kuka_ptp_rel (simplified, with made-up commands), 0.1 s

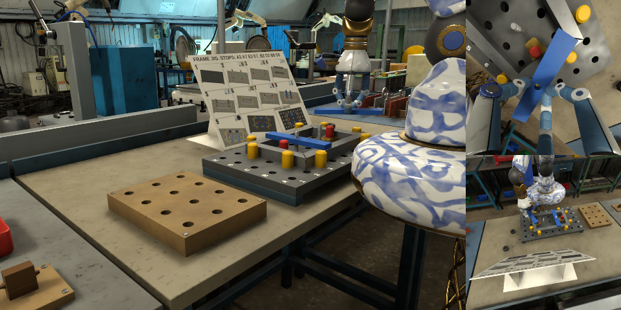R joints 44 20 -41 126 23 42 12, 132 -347 126, 3 2 -100, -37 -93 -3, 19, tips 0 -32 146, 8 8 142, -3 8 144. Torso joints 594. Base. Camera 432 638 298, 2 -96 -29, -100 -1 -2

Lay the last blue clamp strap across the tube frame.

PTP_REL {A1 -1.83, A2 -0.50, A3 -0.30, A4 0.69, A5 0.26, A6 -0.21, A7 3.62}
GRIP(3.3)
